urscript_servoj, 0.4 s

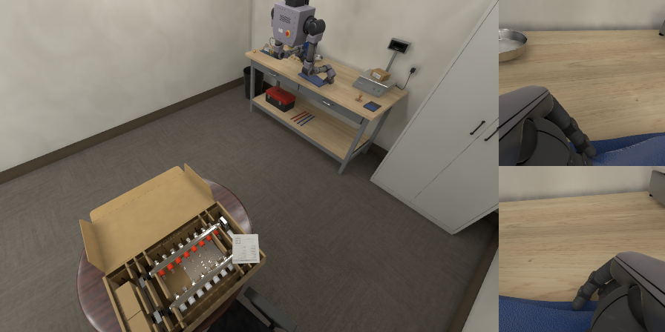R joints 1 -4 81 27 -47 12, 481 -134 171, 0 61 -79, 98 -18 -13, 17, tips 15 24 124, 22 68 126, 5 44 74, -11 40 66, -27 38 59. L joints 3 -3 90 27 -63 14, 480 137 219, -13 -61 -78, -97 -7 22, 0, tips 11 -40 125, 21 -51 126, 5 -45 63, -12 -43 57, -28 -40 51. Torso joints 697. Base. Camera -1493 -1449 1338, 39 53 -75, 81 -59 1
servoj([0.0183, -0.0696, 1.4215, 0.4745, -0.8212, 0.2026]) # right
rq_move(210) # right
set_thumb([0.015, 0.024, 0.124]) # right
set_index([0.022, 0.068, 0.126]) # right
set_middle([0.005, 0.044, 0.074]) # right
set_ring([-0.011, 0.040, 0.066]) # right
set_little([-0.027, 0.038, 0.059]) # right
servoj([0.0530, -0.0486, 1.5631, 0.4677, -1.1036, 0.2441]) # left
rq_move(255) # left
set_thumb([0.011, -0.040, 0.125]) # left
set_index([0.021, -0.051, 0.126]) # left
set_middle([0.005, -0.045, 0.063]) # left
set_ring([-0.012, -0.043, 0.057]) # left
set_little([-0.028, -0.040, 0.051]) # left
set_torso([0.697])
set_base([0.000, 0.000, 0.0000])

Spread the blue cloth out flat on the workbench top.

servoj([0.0124, -0.0715, 1.4352, 0.4674, -0.8430, 0.2060]) # right
rq_move(229) # right
set_thumb([0.015, 0.028, 0.124]) # right
set_index([0.021, 0.062, 0.126]) # right
set_middle([0.005, 0.043, 0.074]) # right
set_ring([-0.011, 0.041, 0.066]) # right
set_thumb([0.016, -0.051, 0.122]) # left
set_index([0.020, -0.040, 0.122]) # left
set_base([0.000, 0.000, -0.0001])
